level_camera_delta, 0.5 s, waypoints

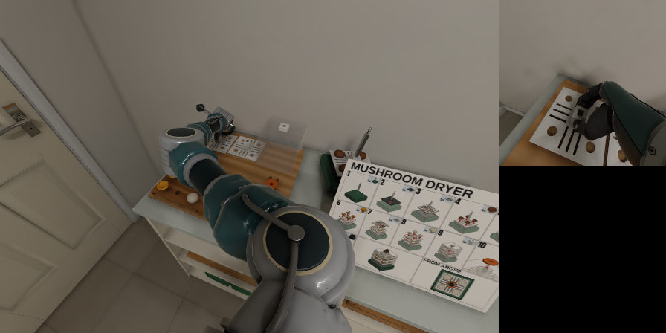R -152 564 769, -38 91 14, 36 0 93, 24, tips 15 28 124, 24 67 125, 6 67 125, -10 40 64, -22 39 58. Base. Head -68 45. Camera 614, 0 71 70, 100 0 0

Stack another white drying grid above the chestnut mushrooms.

R500463500500500500484t501517495i499490497m500490497r500500496l501501496 B500500500
